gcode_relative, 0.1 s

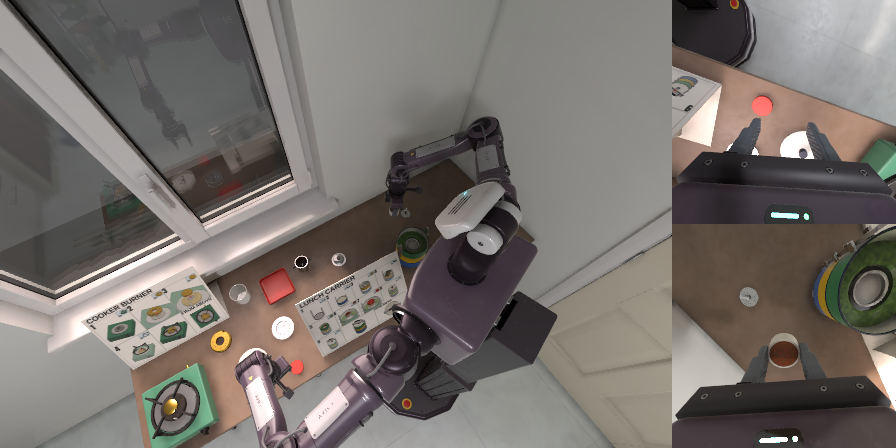R 432 -331 952, 1 0 -100, -64 77 0, 43. L 345 462 922, 0 0 -100, 9 100 0, 66. Base. Camera 52 351 2118, 39 -34 -85, -75 -65 -8

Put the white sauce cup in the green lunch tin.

T1 G91 G1 X-19.1 Y7.4 Z12.0 A0.0 B0.0 C0.0 S38.8
